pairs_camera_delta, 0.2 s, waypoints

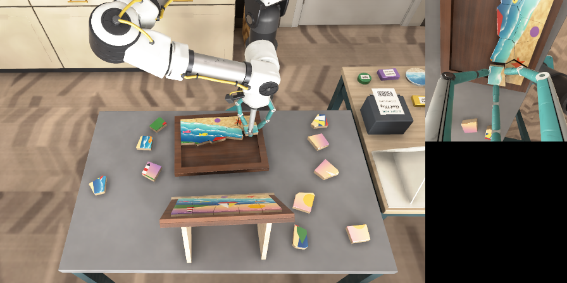R 128 -44 1071, 2 56 83, 24 -81 54, 36, tips 0 -23 199, 23 13 199, -20 12 199. Base. Camera 1734, -2 -56 -83

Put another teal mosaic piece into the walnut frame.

position x=-4 y=+1 z=+3 rotation rx=+0.1 ry=-0.2 rz=+0.0 grip=-15 thumb thumb_x=+0 thumb_y=+4 thumb_z=-1 index index_x=-6 index_y=-5 index_z=-2 middle middle_x=+4 middle_y=-2 middle_z=-1 | base forward=+0 left=+0 turn_left=+0.0
